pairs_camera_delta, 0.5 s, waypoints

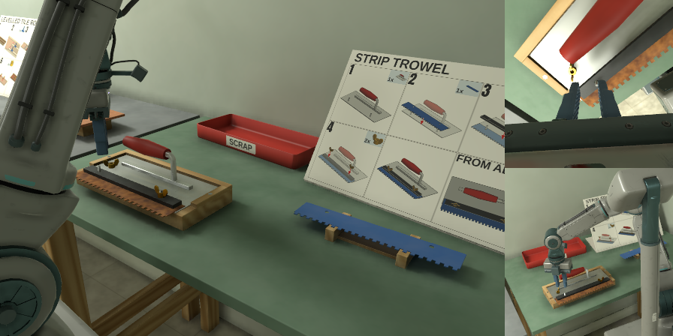R -301 -44 854, -1 92 40, 27 39 -88, 24. Base. Camera 396, 1 -92 -40

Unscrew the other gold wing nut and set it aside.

position x=+29 y=+12 z=-37 rotation rx=-1.0 ry=+56.0 rz=+24.1 grip=+5 | base forward=+0 left=+0 turn_left=+0.0
